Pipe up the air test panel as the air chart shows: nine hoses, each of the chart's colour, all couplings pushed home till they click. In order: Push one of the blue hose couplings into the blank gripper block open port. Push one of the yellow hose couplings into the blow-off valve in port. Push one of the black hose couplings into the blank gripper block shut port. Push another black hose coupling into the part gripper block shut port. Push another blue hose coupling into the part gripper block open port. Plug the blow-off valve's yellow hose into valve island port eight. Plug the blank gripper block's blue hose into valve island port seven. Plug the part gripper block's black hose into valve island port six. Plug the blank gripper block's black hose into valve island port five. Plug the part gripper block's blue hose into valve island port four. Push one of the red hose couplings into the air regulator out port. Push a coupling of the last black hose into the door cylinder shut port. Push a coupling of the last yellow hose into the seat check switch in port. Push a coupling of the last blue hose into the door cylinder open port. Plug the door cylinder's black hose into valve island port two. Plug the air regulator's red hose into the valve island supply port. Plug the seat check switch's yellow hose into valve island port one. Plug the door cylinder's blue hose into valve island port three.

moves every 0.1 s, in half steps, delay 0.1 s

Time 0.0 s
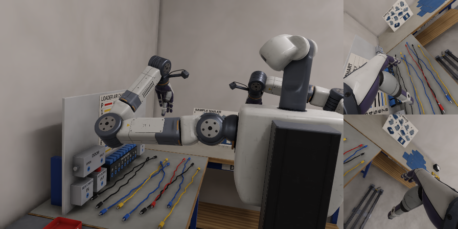C510 R592557567500600500524500597096t515488623i521606624m504606625r487607622l472604602e664523513 L496548546500600500476500403096t515512623i521394624m504394625r487393622l472396602e450558480

hold
R500496500 L500496500
R500488500e500488500 L500488500e500488500
R500476500e500476500 L500476500e500476500
R500464500e500462500 L500464500e500464500
R500454500e500456500 L501454498e500454500
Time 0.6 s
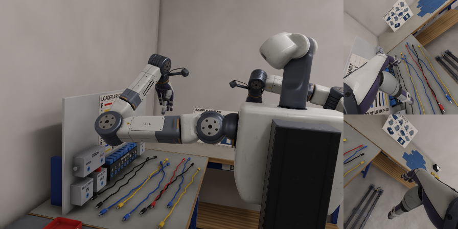C510 R592554567500600500524500597096t515488623i521606624m504606625r487607622l472604602e664519513 L496545546500600500476500403096t515512623i521394624m504394625r487393622l472396602e450553480

R500442500e498448499 L500442500e500444503
R500444500e498448499 L500444500e500446503
R500452500e500452500 L500450500e500452500
R500456500e500456500 L500456500e500456500
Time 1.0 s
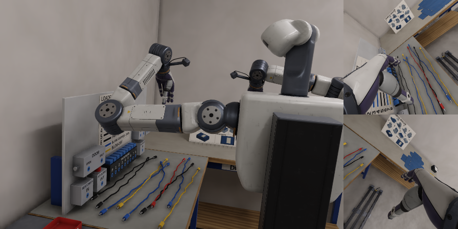C510 R592544567500600500524500597096t515488623i521606624m504606625r487607622l472604602e664511513 L496535546500600500476500403096t515512623i521394624m504394625r487393622l472396602e450545481

R500458500e500458500 L500460500e500458500
R500460500e500460500 L500462500e500462500
R500458500e500458500 L500458500e500458500
R500460500e500458500 L500458500e500458500
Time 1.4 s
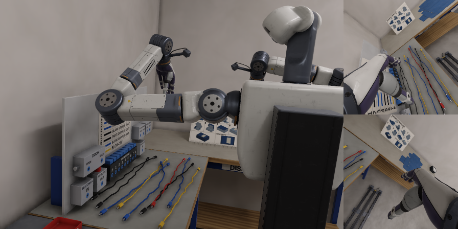C510 R592535567500600500524500597096t515488623i521606624m504606625r487607622l472604602e664500513 L496525546500600500476500403096t515512623i521394624m504394625r487393622l472396602e450534481

R500458500e500458500 L500458500e500458500
R500460500e500460500 L500460500e500460500
R500458500e500460500 L500460500e500460500
R500460500e500460500 L500460500e500460500
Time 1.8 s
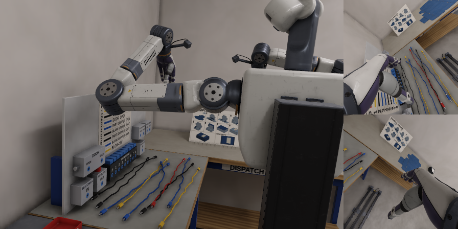C510 R592527567500600500524500597096t515488623i521606624m504606625r487607622l472604602e664494513 L496518546500600500476500403096t515512623i521394624m504394625r487393622l472396602e450528481

R500460500e500460500 L500460500e500460500
R500462500e500460500 L500460500e500460500
R500462500e500460500 L500462500e500460500
R500462500e500462500 L500462500e500462500
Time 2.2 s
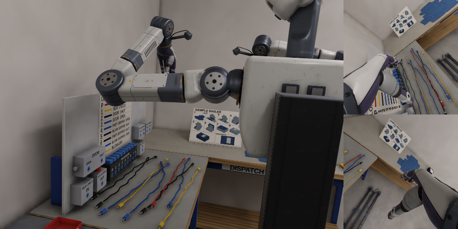C510 R592519567500600500524500597096t515488623i521606624m504606625r487607622l472604602e664486513 L496510546500600500476500403096t515512623i521394624m504394625r487393622l472396602e450520481

R500466500e502464501 L500466500e501466498
R500476500e503468503 L500474500e501472496
R500488500
hold
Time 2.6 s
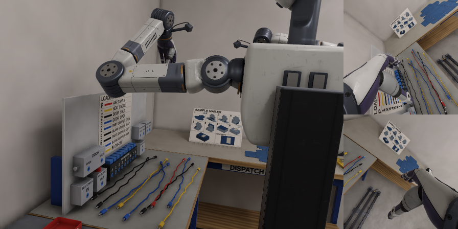C510 R592512567500600500524500597096t515488623i521606624m504606625r487607622l472604602e664478513 L496503546500600500476500403096t515512623i521394624m504394625r487393622l472396602e450513480

hold
hold
hold
L500498500
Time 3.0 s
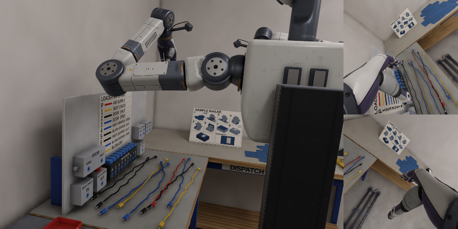C510 R592512567500600500524500597096t515488623i521606624m504606625r487607622l472604602e664478513 L496503546500600500476500403096t515512623i521394624m504394625r487393622l472396602e450513480

B501500501
B504500503
B510500506
B516500510
B522500515
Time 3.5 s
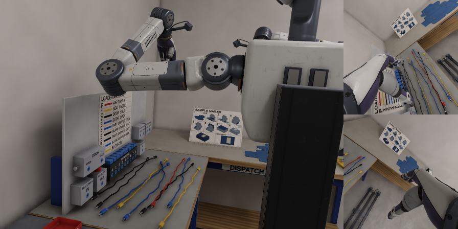C510 R592512568500600500523500597096t515488623i521606624m504606625r487607622l472604602e664478515 L495503546500600500477500403096t515512623i521394624m504394625r487393622l472396602e450512481

B528500519
B534499522
B540499525
B545498529
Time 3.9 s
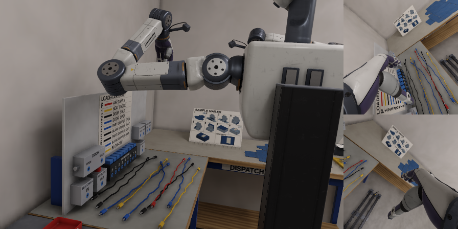C510 R587512579500600500518500598096t515488623i521606624m504606625r487607622l472604602e662478530 L492503553500600500482500402096t515512623i521394624m504394625r487393622l472396602e450512484

R500500503 B551496532
B555495535
B559494537
B563491540
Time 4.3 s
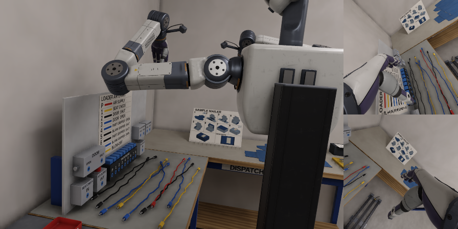C510 R580512598500600500509500600096t515488623i521606624m504606625r487607622l472604602e658478556 L487503564500600500491500400096t515512623i521394624m504394625r487393622l472396602e451512492

B566488542
B570486545
B572484546
B574481547
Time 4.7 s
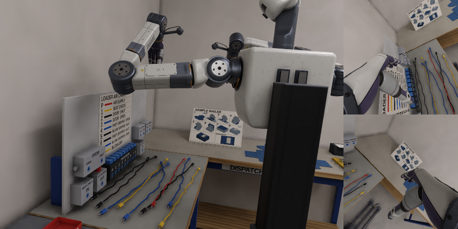C510 R570512623500600500497500600096t515488623i521606624m504606625r487607622l472604602e653478590 L482503577500600500503500400096t515512623i521394624m504394625r487393622l472396602e455512502

B574478547
B573475547
B572472547
B572470548
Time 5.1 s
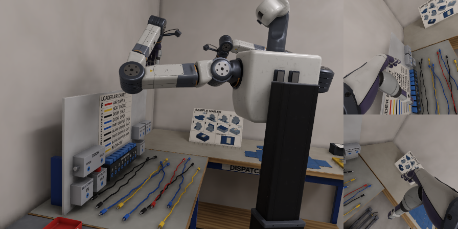C510 R559512649500600500484500599096t515488623i521606624m504606625r487607622l472604602e646478627 L478503593500600500516500401096t515512623i521394624m504394625r487393622l472396602e462512513

B570469547
B566467546
B563465545
B560465544
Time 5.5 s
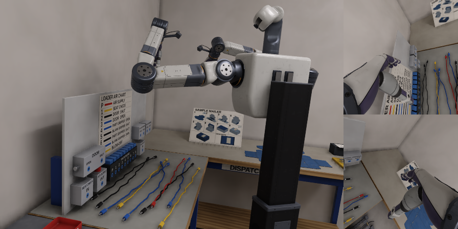C510 R549512673500600500470500596096t515488623i521606624m504606625r487607622l472604602e638478663 L477503606500600500529500404096t515512623i521394624m504394625r487393622l472396602e471512525

B556466541
B551466539
B546466536
B541468534
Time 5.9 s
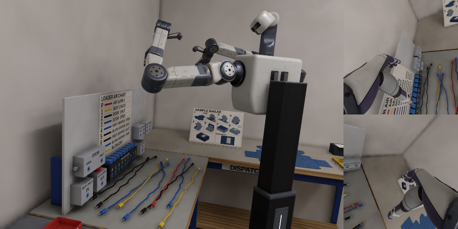C510 R541512693500600500458500591096t515488623i521606624m504606625r487607622l472604602e629478698 L478503617500600500542500409096t515512623i521394624m504394625r487393622l472396602e484512537

B538470531
B532473527
B527476524
B523480521
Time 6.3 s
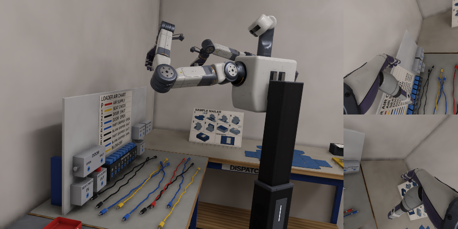C510 R536512705500600500450500587096t515488623i521606624m504606625r487607622l472604602e624478716 L480503624500600500550500413096t515512623i521394624m504394625r487393622l472396602e492512544

B516485517
B507493512
B501499508
B499501505
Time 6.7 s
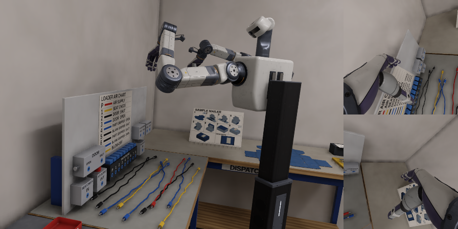C510 R533512709500600499447500584096t515488623i521606624m504606625r487607622l472604602e621478722 L480503625500600500553500415096t515512623i521394624m504394625r487393622l472396602e496512545

hold
hold
hold
hold
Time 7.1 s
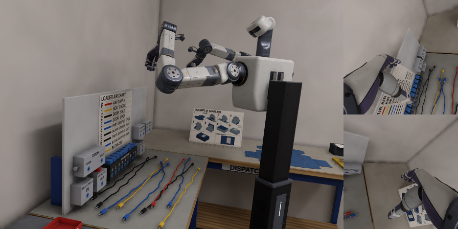C510 R532512706500600500446500584096t515488623i521606624m504606625r487607622l472604602e620478721 L480503622500600500554500416096t515512623i521394624m504394625r487393622l472396602e496512544

hold
hold
hold
hold
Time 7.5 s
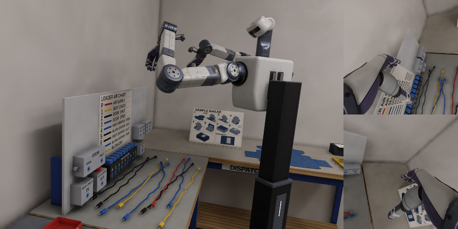C510 R532512707500600500446500584096t515488623i521606624m504606625r487607622l472604602e620478721 L480503623500600500554500416096t515512623i521394624m504394625r487393622l472396602e496512544

hold
hold
hold
L497504500500498500500
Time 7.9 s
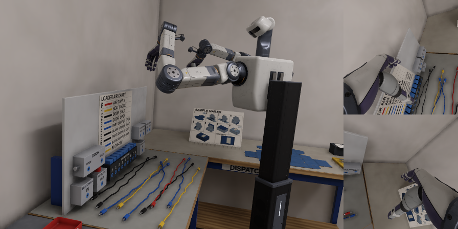C510 R532512707500600500446500584096t515488623i521606624m504606625r487607622l472604602e620478721 L480503623500600500554500416096t515512623i521394624m504394625r487393622l472396602e496512544

L493512499500496497500
L484526500501490496500
L476542503502486491500e506532500
L471558509502480489500e506542502
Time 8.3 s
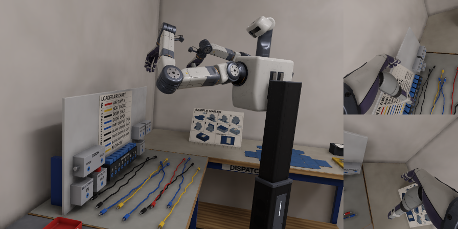C510 R532512707500600500446500584096t515488623i521606624m504606625r487607622l472604602e620478721 L479505623502600500557499418096t515512623i521394624m504394625r487393622l472396602e496514544

L467574513502478489500e509548505
L466590515501474487500e512556505
L467604519502472486500e515566510
L473616524502472486500e518574516
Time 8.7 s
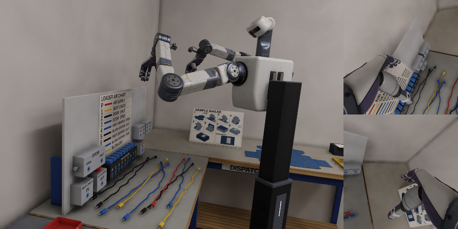C510 R532512707500600500446500584096t515488623i521606624m504606625r487607622l472604602e620478721 L473519625510599502568495427096t515512623i521394624m504394625r487393622l472396602e498523544

L484626534499474486500e520574520
L494636543499474486500e523578525
L506638553501476487500e525582532
L517640563502474491500e531588541
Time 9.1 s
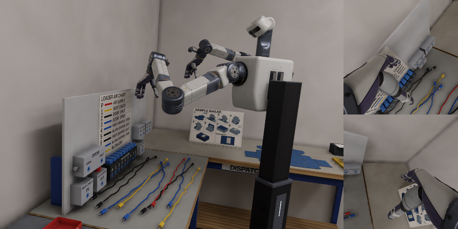C510 R532512707500600500446500584096t515488623i521606624m504606625r487607622l472604602e620478721 L469544632520598505580487441096t515512623i521394624m504394625r487393622l472396602e502537548

L532638573502474494500e536590550
L544624584504476498500e539586558
L557610593506480502500e542582564
L569592601509484505500
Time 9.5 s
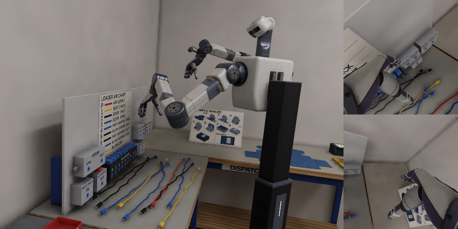C510 R532512707500600500446500584096t515488623i521606624m504606625r487607622l472604602e620478721 L476574648524597511589483457096t515512623i521394624m504394625r487393622l472396602e511559561

L579572604512488505500
L583552602513492506500
L584536598515496508500e538546563
L584522590517498507500e533536556
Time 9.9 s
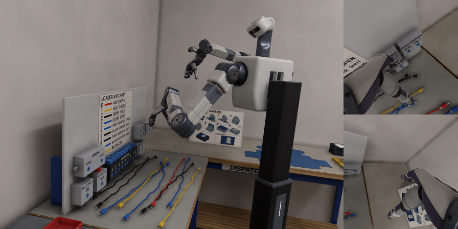C510 R532512707500600500446500584096t515488623i521606624m504606625r487607622l472604602e620478721 L492588669519596520592490462096t515512623i521394624m504394625r487393622l472396602e519571575

L576510577516500506500e530528548
L567502567514502505500e528522544
L553496552512502505500e522516535
L539496537510502504500e516512525
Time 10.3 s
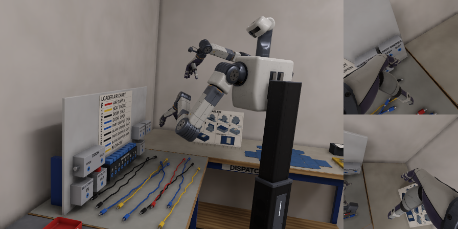C510 R532512707500600500446500584096t515488623i521606624m504606625r487607622l472604602e620478721 L505589683515595529592497462096t515512623i521394624m504394625r487393622l472396602e524575582

L523498520e509506514
L509500508503500500500e503502505
L502500501
hold
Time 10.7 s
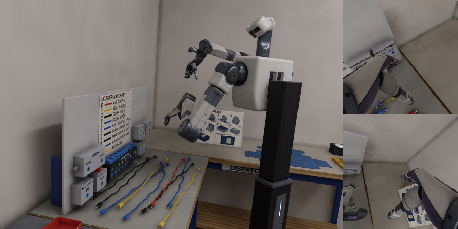C510 R532512707500600500446500584096t515488623i521606624m504606625r487607622l472604602e620478721 L511589689514593533592500461096t515512623i521394624m504394625r487393622l472396602e526576586

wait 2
Lm500501500
Li498500500m500515500r500508501l500501501
Li496500500m500547485r500538496l502520507
Li495500500m501555465r502563471l505552498
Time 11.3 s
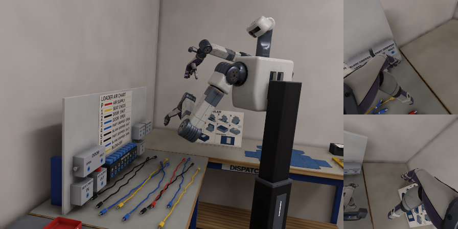C510 R532512707500600500446500584096t515488623i521606624m504606625r487607622l472604602e620478721 L511589689514593533592500461096t515512623i521394624m504398625r487395622l472396602e526576586

Lm502540454r502552450l507562471
Li498500500m502516465r502525452l505540452
Lr501504474l502512464
Ll500499484
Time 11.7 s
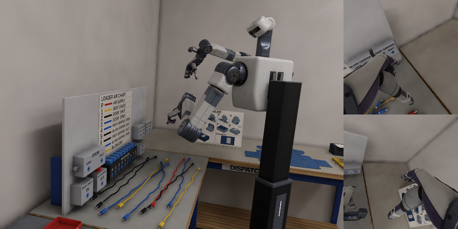C510 R532512707500600500446500584096t515488623i521606624m504606625r487607622l472604602e620478721 L511589689514593533592500461072t515512623i516396624m506455580r489460575l479462577e526576585

hold
Lr500500499l500499497
R498502496496500502500
R495506490490502505500
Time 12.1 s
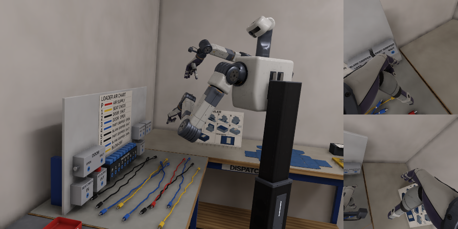C510 R532512707500600499446501584096t515488623i521606624m504606625r487607622l472604602e620478721 L511589689514593533592500461072t515512623i515394624m506456575r490460567l478461560e526576585

R493512483482504508500e505512507
R490514478475506513500e506514508
R487516470467508516500e511520512
R483518461457512518500e509530514
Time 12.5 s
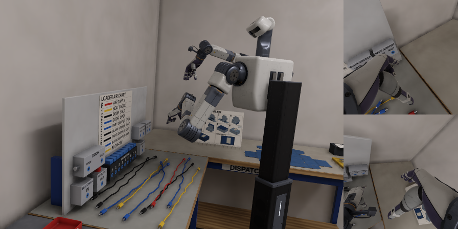C510 R530514703493599487448508585096t515488623i521606624m504606625r487607622l472604602e621480722 L511589689514593533592500461072t515512623i515394624m506456575r490460566l478460560e526576585

R483514453447514520500e511534515
R481512446438518522500e514542518
R482502442429522523500e518546519
R483494437421526521500e517556517
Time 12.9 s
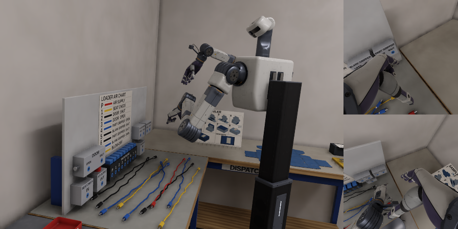C510 R525516691475585453455533583096t515488623i521606624m504606625r487607622l472604602e623486725 L511589689514593533592500461072t515512623i515394624m506456575r490460566l478460560e526576585

R484480433409528521500e520566517
R486464431395530519500e527574518
R489444437383530517500e529580515
R494428452376530514500e529588510
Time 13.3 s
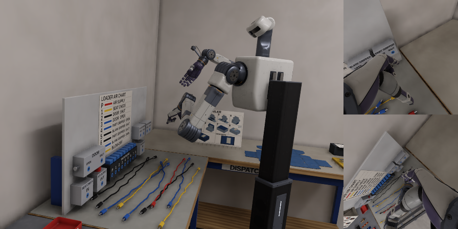C510 R521509677453536419461574555096t515488623i521606624m504606625r487607622l472604602e627499729 L511589689514593533592500461072t515512623i515394624m506456575r490460566l478460560e526576585

R501414472370526511500e527598503
R510402498365524509500e532606497
R517398529363520510500e532610488
R528402562360518510500e537616479
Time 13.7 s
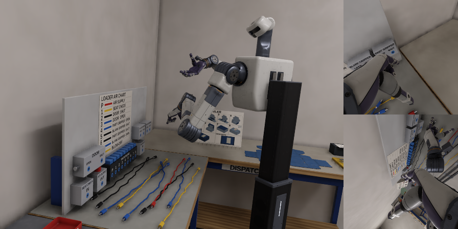C510 R521488673438460433459590484096t515488623i521606624m504606625r487607622l472604602e633517730 L511589689514593533592500461072t515512623i515394624m506456575r490460566l478460560e526576585

R539418598358516510500e541616472
R549442631356516509500e546614463
R558472661355514508500
R568506677353514509500
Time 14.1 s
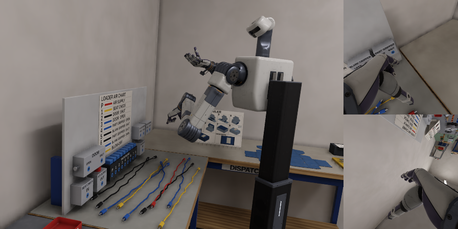C510 R529472696438422504448537423096t515488623i521606624m504606625r487607622l472604602e641538725 L511589689514593533592500461072t515512623i515394624m506456575r490460566l478460560e526576585

R578544686353514512500
R590582683356514515500e558600431
R600618674359516517500e563592425
R613644659362520520500e566582422
